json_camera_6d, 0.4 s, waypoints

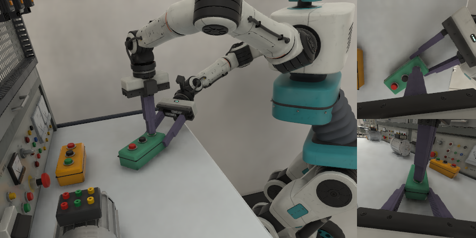R -70 63 955, -46 69 -56, -85 -15 51, 65. L -83 30 925, 7 92 39, 87 -25 42, 0. Camera 1259, -8 -91 -40
{"right": {"position": [-0.070, 0.063, 0.955], "rotation": [-0.270, -0.708, -0.652, -0.848, -0.147, 0.510], "gripper": 0.065}, "left": {"position": [-0.083, 0.030, 0.925], "rotation": [-0.487, -0.311, 0.816, 0.870, -0.252, 0.423], "gripper": 0.000}}

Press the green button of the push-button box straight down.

{"right": {"position": [-0.070, 0.063, 0.955], "rotation": [-0.270, -0.708, -0.652, -0.847, -0.147, 0.510], "gripper": 0.056}, "left": {"position": [-0.083, 0.026, 0.924], "rotation": [-0.487, -0.311, 0.816, 0.870, -0.253, 0.423], "gripper": 0.000}}
